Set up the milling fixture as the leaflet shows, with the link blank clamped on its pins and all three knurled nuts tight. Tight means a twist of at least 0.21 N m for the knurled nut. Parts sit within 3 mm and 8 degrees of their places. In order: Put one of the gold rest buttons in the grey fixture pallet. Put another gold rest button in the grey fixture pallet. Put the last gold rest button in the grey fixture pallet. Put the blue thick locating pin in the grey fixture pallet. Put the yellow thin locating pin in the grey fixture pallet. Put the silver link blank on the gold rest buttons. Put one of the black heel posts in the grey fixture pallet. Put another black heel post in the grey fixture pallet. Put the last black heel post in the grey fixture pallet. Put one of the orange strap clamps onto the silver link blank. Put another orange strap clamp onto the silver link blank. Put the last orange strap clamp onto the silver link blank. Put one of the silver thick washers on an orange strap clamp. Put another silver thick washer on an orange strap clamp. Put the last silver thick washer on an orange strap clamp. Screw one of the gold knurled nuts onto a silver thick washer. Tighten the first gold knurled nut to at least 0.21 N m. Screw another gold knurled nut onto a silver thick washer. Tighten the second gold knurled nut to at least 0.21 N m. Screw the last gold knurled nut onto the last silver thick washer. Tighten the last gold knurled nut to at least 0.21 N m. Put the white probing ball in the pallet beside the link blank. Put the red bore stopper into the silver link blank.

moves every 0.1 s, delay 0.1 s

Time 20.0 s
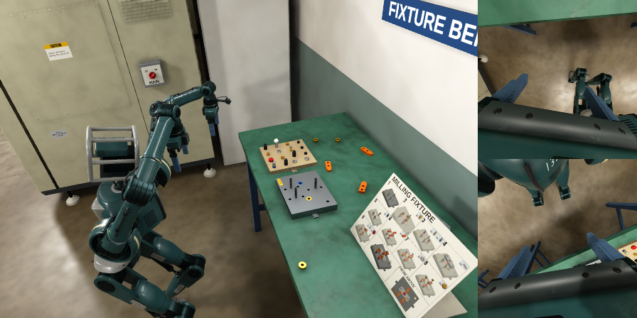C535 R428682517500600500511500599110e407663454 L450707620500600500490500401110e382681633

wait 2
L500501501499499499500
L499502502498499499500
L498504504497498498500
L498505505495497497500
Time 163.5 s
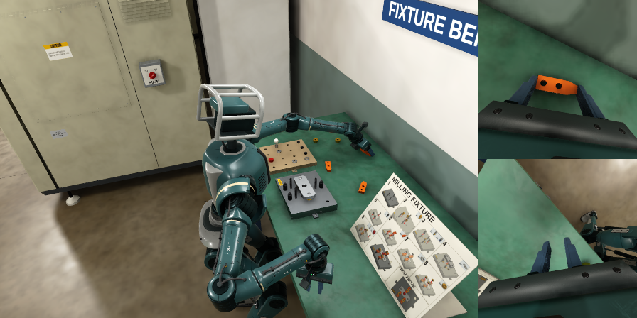C535 R540755417499600500405499531026e471711391 L648767628553581525542500409076e545711626

L493461491500513500500
L486457485500519500500
L479460478500523500500
L474464472500524500500
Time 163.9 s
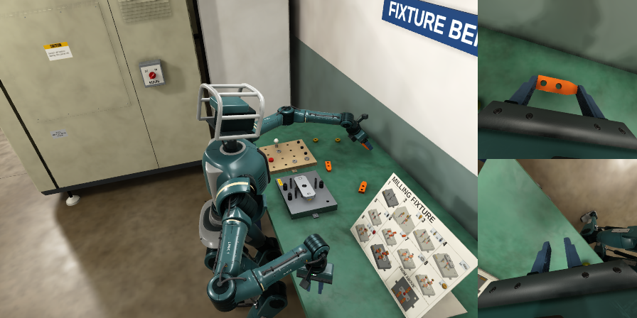C535 R540755417499600500405499531026e471711391 L644751624557581513521500402076e541704633

L469472467500525500500
L465478463500525500500
L461485460499525500500
L461490459499525500500
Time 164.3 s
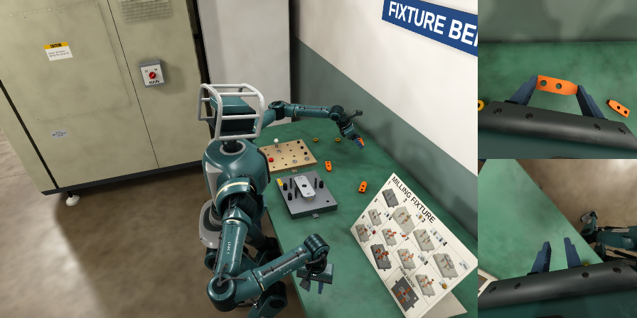C535 R540755417499600500405499531026e471711391 L630741610558581492486501401076e530701643

L460494459499525500500e480497513
L459497460500525501500
L458499460500525501500
L457500459500525500500
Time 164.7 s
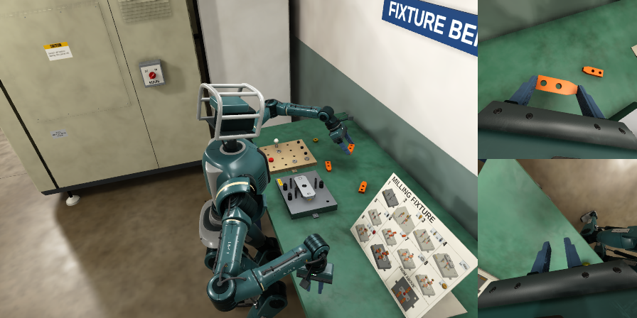C535 R540755417499600500405499531026e471711391 L613738594552581472452500412076e522700648

L456501460499525500500
L455500459499526500500
L456500459500525500500
L457500459500525501500
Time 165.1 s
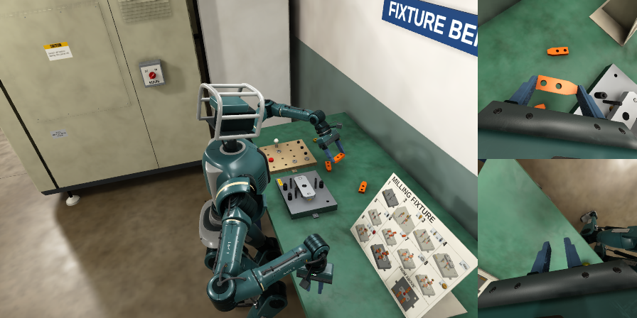C535 R540755417499600500405499531026e471711391 L595739577539581456424501435076e517701651

L457500460500525501500e503500499
L458500462499524500500e506497497
L460501465499523500500
L464502469500521500500
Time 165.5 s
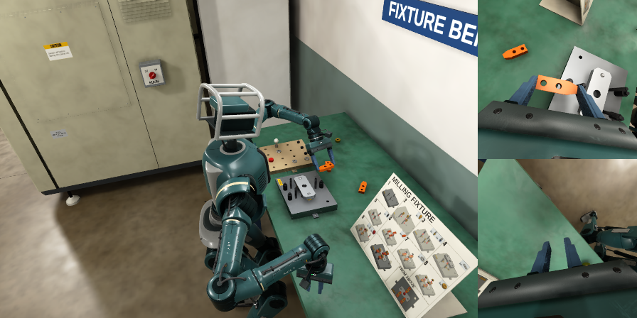C535 R540755417499600500405499531026e471711391 L577739561521581445407500464076e518701651

L474503477500514500500
L482506484500507500500
L491504492
hold
